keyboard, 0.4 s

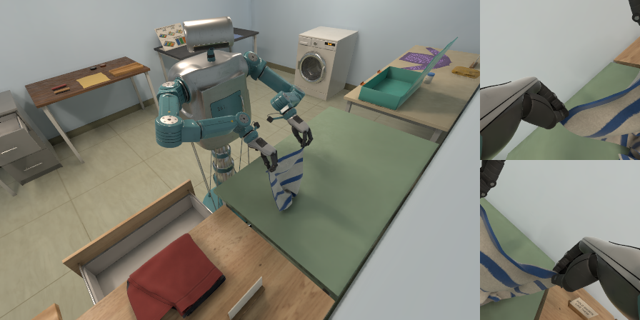R 85 661 681, 18 97 -19, 68 -26 -68, 1, tips 12 39 124, 19 53 124, 3 56 126. L 243 662 819, 19 96 -19, -66 26 70, 0, tips 12 -48 121, 20 -46 123, 3 -53 124. Base. Camera 1745, -4 67 74, 100 7 0

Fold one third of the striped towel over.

R> r37 x1 L> r38
